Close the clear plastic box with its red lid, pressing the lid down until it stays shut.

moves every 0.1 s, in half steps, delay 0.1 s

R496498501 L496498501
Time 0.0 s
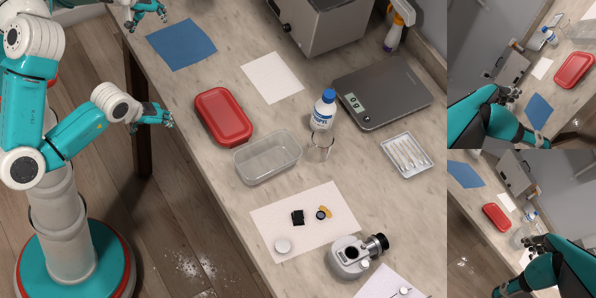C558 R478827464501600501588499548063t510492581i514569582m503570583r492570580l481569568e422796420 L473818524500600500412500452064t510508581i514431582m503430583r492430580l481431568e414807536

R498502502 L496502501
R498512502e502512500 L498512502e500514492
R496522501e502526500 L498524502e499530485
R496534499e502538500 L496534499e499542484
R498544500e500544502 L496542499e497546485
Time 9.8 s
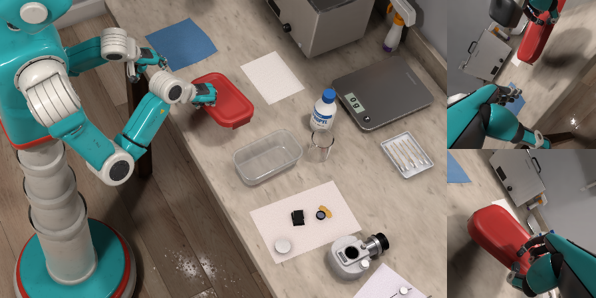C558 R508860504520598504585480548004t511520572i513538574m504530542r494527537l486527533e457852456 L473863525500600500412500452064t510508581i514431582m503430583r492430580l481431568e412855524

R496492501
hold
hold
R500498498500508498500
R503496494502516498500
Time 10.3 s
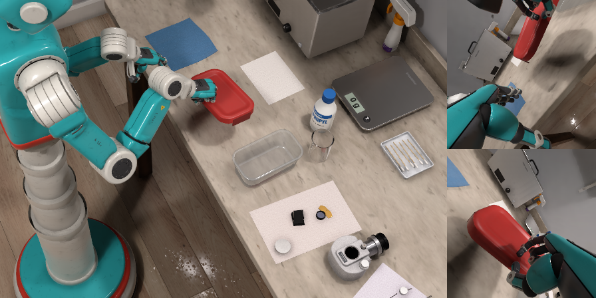C558 R508858504520598504586480548003t511520572i513538574m504530542r494527537l486527533e457852457 L473863525500600500412500452064t510508581i514431582m503430583r492430580l481431568e412855524

R508496491505524497500
R510496490505530497500
R513496486505534495500
R517496485505534495500
R519496483505534495500
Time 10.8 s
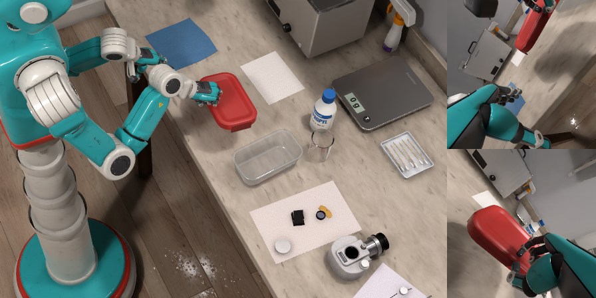C558 R511857501524597503594476523003t511520572i513538574m504530542r494527537l486527533e455853460 L473863525500600500412500452064t510508581i514431582m503430583r492430580l481431568e412855524

R520496481503534494500t503510496m500500499r500501500e511494508
R520498479503536493500e518490501
R522498480503536493500e517490505
R524498480502534492500
R524500480501534494500e516490513
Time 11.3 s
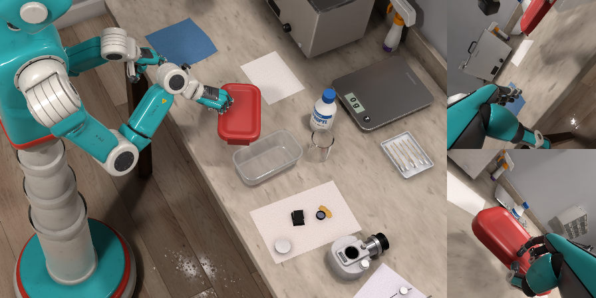C558 R518857496529596497595471491004t512520572i513538574m504530541r494528537l486527533e458851462 L473863525500600500412500452064t510508581i514431582m503430583r492430580l481431568e412855524

R524500480501536494500e522486510
R526500481502536492500e522486512
R526502481502534492500e519486518
R526502483500534492500e521482518
R525502485500536492500e527476517
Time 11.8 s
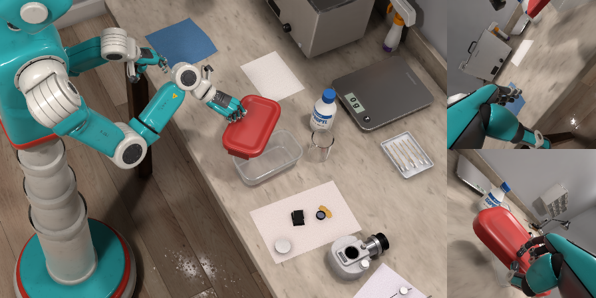C558 R526858490533594489586466461004t512520572i513538574m504530541r494528537l486527533e463847466 L473863525500600500412500452064t510508581i514431582m503430583r492430580l481431568e412855524

R527502485500536492500
R525502485499534494500
R523502486497534493500
R519502487497532493500
R514504489497528493500
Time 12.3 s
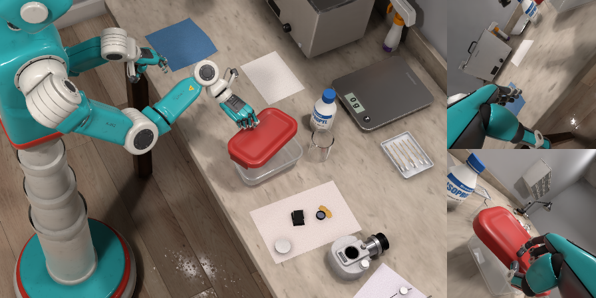C558 R533859486533591476566460437004t512520572i513538574m504530541r494528537l486527533e469841472 L473863525500600500412500452064t510508581i514431582m503430583r492430580l481431568e412855524

R509502494499524496500
R507500497499518496500
hold
hold
R494498497500500500500
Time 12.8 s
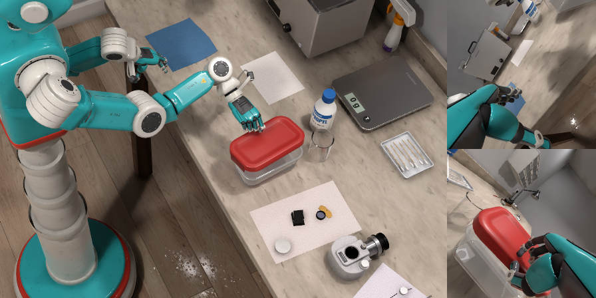C558 R536860485532590470554457428004t513520572i513538574m504530541r494528537l486527533e472836477 L473863525500600500412500452064t510508581i514431582m503430583r492430580l481431568e412855524

hold
R496498499
R496500499502502498500
R496504499505506497500
R496508499507508495500
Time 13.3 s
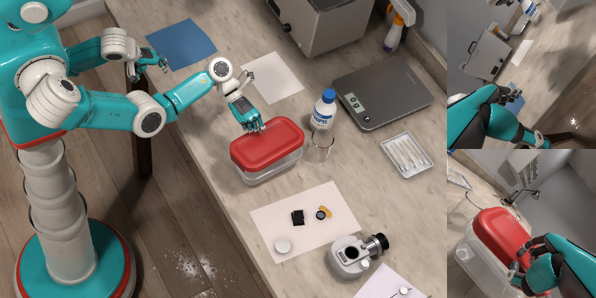C558 R536860484532590471553458426004t513520572i513538574m504530541r494528537l486527533e472836477 L473863525500600500412500452064t510508581i514431582m503430583r492430580l481431568e412855524

R496510499509510496500
R496508499507508495500
R496506499505506495500
hold
R494498499502502500500
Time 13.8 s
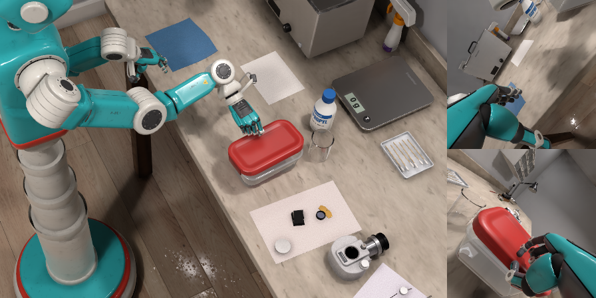C558 R537863485533591474546460420004t513520572i513538574m504530541r494528537l486527533e472835478 L473863525500600500412500452064t510508581i514431582m503430583r492430580l481431568e412855524

hold
hold
Ri501489492
hold
hold
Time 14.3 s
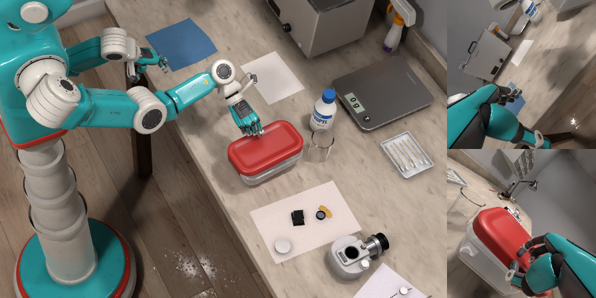C558 R536863485533591475546461420004t513520572i513538574m504530541r494528537l486527533e472835478 L473863525500600500412500452064t510508581i514431582m503430583r492430580l481431568e412855524

R494496497
hold
hold
hold
R494498501500498498500
R496502501503494496500
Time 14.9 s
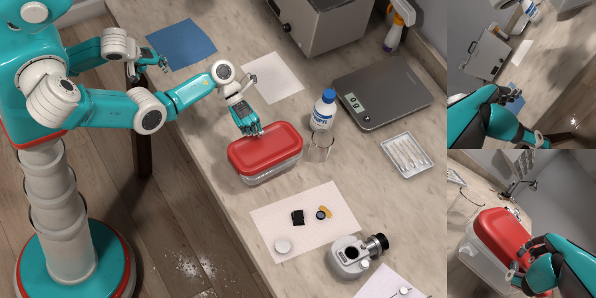C558 R536863485533591475546461420004t513520572i513538574m504530541r494528537l486527533e472836478 L473863525500600500412500452064t510508581i514431582m503430583r492430580l481431568e412855524

R496508501
R496514501
R496514501
R496512501
R500504502
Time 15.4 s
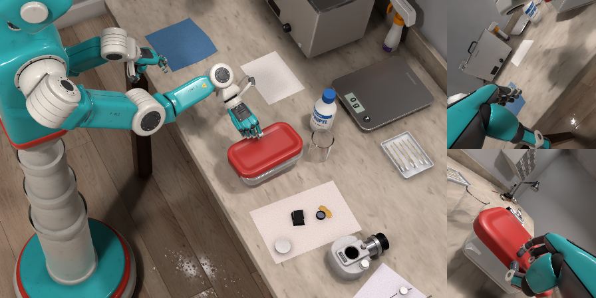C558 R536867485535591476547461421004t513520572i513538574m504530541r494528537l486527533e471836478 L473863525500600500412500452064t510508581i514431582m503430583r492430580l481431568e412855524

R504498503
R505496505
R504498503
R503498496502500502500
R502498492505500505500
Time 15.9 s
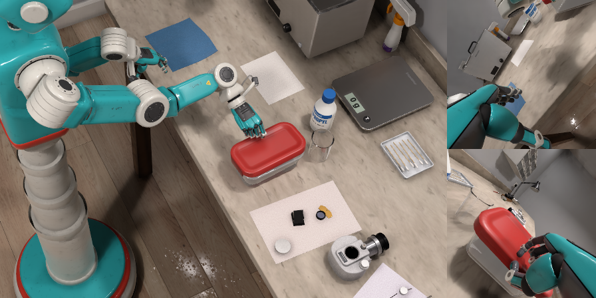C558 R539867486534591477547462421004t513520572i513538574m504530541r494528537l486527533e473831481 L473863525500600500412500452064t510508581i514431582m503430583r492430580l481431568e412855524

R500498490507500505500
R498500489507500507500
R498500491506500509500
R497498493506498509500t500508497i501491494
R495498495t500503499i500497498
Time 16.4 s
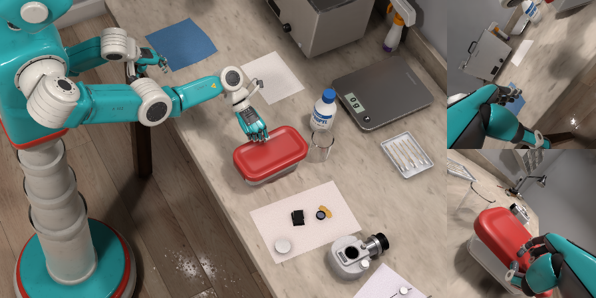C558 R540868484527595483550471419004t513520572i513538574m504530541r494528537l486527533e475829480 L473863525500600500412500452064t510508581i514431582m503430583r492430580l481431568e412855524

Rt500499500i500501500
Rt500496500i500503500
Rt500494501i500505500
Rt499495500i499507499m500499503r500500501l500500502
Rt499499500m500500504r500499504l500499502
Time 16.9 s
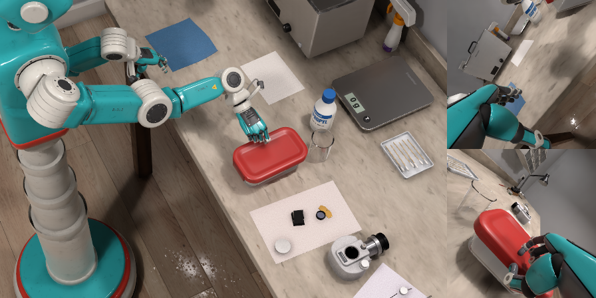C558 R540868484527595483551471419011t512515572i512543573m504529542r494528537l486527534e475830479 L473863525500600500412500452064t510508581i514431582m503430583r492430580l481431568e412855524

Rm500500505r500500503l500499504
R494494499m500500504r500500502
R492480498t499501500m500500503r500499503l501500503
R494466497502500500500m500500502l501500502
R498466487509500498500l500500501
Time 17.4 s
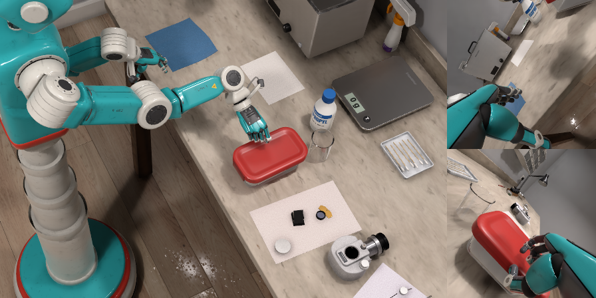C558 R540865484526595484551472419011t511516572i511546573m504529548r494526542l486526539e475831478 L473863525500600500412500452064t510508581i514431582m503430583r492430580l481431568e412855524

R504474480513498496500t500505500i500495500m500500501r500500501l500500501
R510486469515498495500
R515496464517498495500i500495500
R512504468517498495500i500495500
R506510477515498495500t500501500i500495500
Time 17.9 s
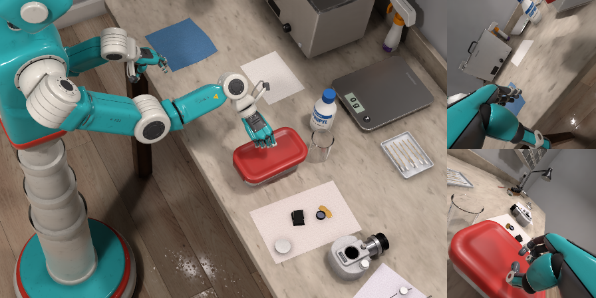C558 R544863477530595498551482416003t511521572i512540573m504529549r494526543l486526540e475835471 L473863524500600500412500452064t510508581i514431582m503430583r492430580l481431568e412855524

R500506488509498496500t500502500i500495500
Rt500503500i500495500
Rt500504500i500496500
Rt500504500
Rt500504500
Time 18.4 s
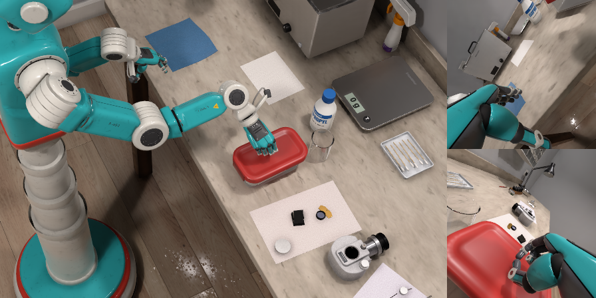C558 R545864475532595502552484416000t511525572i512534573m504529549r494526543l486526540e474836469 L473863525500600500412500452064t510508581i514431582m503430583r492430580l481431568e412855524

Rt500504499i500499499
R496504499t501503498i501496498
R496516497t502513491i503487489m500500499r500500499l500500499
R496522497t505521481i506480478m500500498r500500498l500500498
R496520499t507526472i507478468
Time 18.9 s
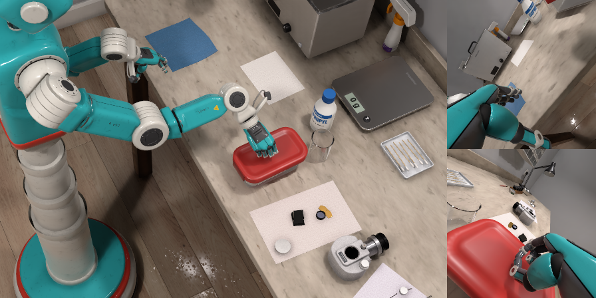C558 R545867475532595502552484416000t511528571i513532572m504529548r494526543l486526539e474836469 L473863525500600500412500452064t510508581i514431582m503430583r492430580l481431568e412855524

R496516501i507478469m500500498r500500498l501500498
R496512501m500500498r500500498
R494508499m500500498l500500498
R494510499500500502500m500500498r500500498
R496512497t508521474i508474470m500500498l500500498
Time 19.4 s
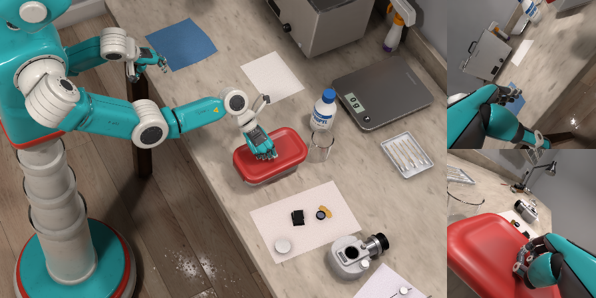C558 R545869476532595502552484416000t511533570i513537572m504529545r494526540l486526536e474835470 L473863525500600500412500452064t510508581i514431582m503430583r492430580l481431568e412855524

R496514497m500500498r500500498
R497514495m500500498
Ri508473471m500500498r500501499l500501499
R497504495t508520475
R497486495m500501499
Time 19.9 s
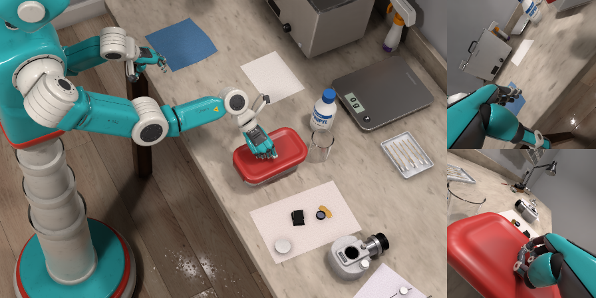C558 R545870476531595502552485416000t511533570i512538571m504529542r494527538l486527534e475835471 L473863525500600500412500452064t510508581i514431582m503430583r492430580l481431568e412855524

R495472495r499501499
R492464498l500501500
R492470500
R494482501r500501500
hold
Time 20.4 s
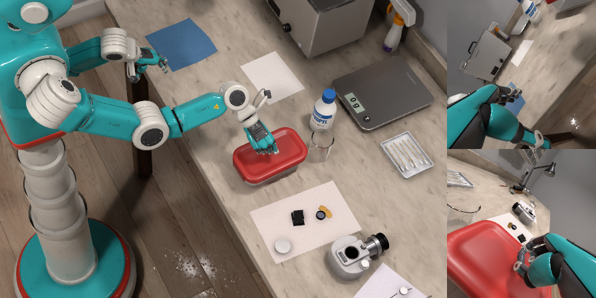C558 R545864475531595502552485416000t511533570i512538571m504530541r493528537l486528534e474836470 L473863525501600500412500452064t510508581i514431582m503430583r492430580l481431568e412855524

R496498501
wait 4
R494498501
hold
hold
hold
R494470501t507518479i507475476m500500501
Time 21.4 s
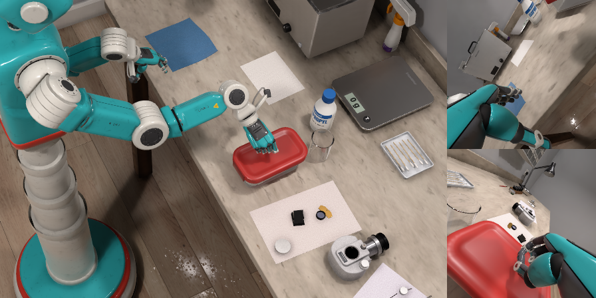C558 R544864476531595502552485416000t511533570i512538571m504530541r493529537l486528534e474836470 L473863525500600500412500452064t510508581i514431582m503430583r492430580l481431568e412855524

R488440500t503504494i503485490m500499503r500500502l500500501
R474420495t500482503i500502500m500499504r500498504l500499503
R461414492t499472502i498522501m500498506r500497504
R447418492t498476502m500499505r500499504l500499502e499506485
R438428492t500484500m500500503r500500503l500500501
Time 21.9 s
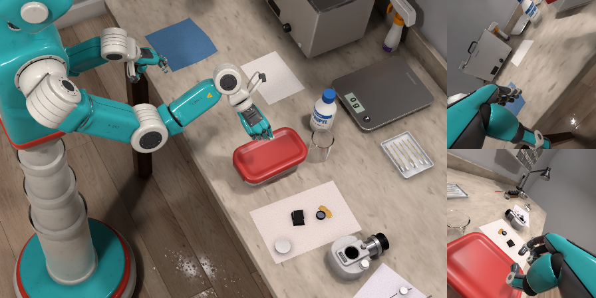C558 R537844474531595502552485416021t510510573i511553573m504528548r493526542l485527537e474837467 L473863525500600500412500452064t510508581i514431582m503430583r492430580l481431568e412855524

R440446495t500494499l500500501
R448464496l501499502e490510508
R468480498e491506513
Rl500500501
Rl500500501
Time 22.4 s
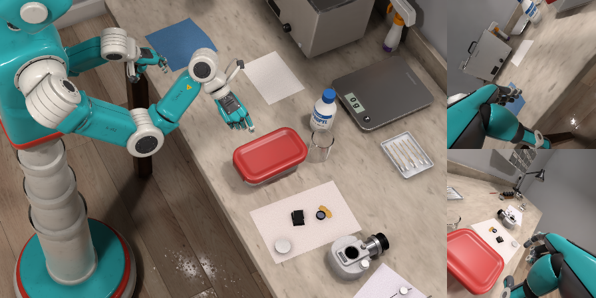C558 R527836473531595502552485416030t510504572i510558573m504528549r493527544l486526539e472839467 L473863525500600500412500452064t510508581i514431582m503430583r492430580l481431568e412855524

hold
hold
hold
R498498500
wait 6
R498498502
hold
hold
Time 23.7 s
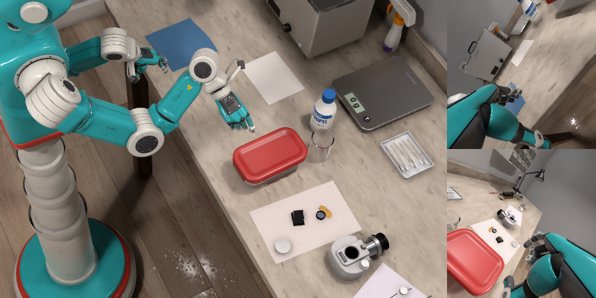C558 R528836473531595502552485416030t510504572i510558573m504528549r493527544l486526540e472839467 L473863525500600500412500452064t510508581i514431582m503430583r492430580l481431568e412855524

hold
hold
hold
hold
hold
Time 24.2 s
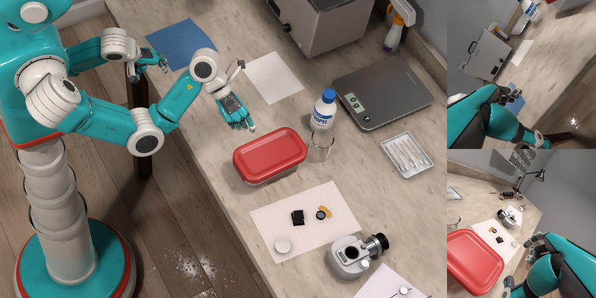C558 R528836473531595502552485416030t510504572i510558573m504528549r493527544l486526540e472839467 L473863525500600500412500452064t510508581i514431582m503430583r492430580l481431568e412855524

hold
hold
hold
hold
hold
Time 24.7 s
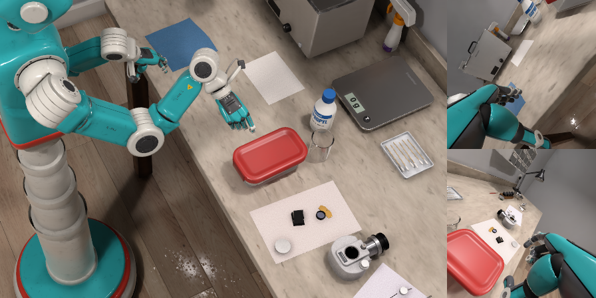C558 R528836473531595502552485416030t510504572i510558573m504528549r493527544l486526540e472839467 L473863525500600500412500452064t510508581i514431582m503430583r492430580l481431568e412855524

done
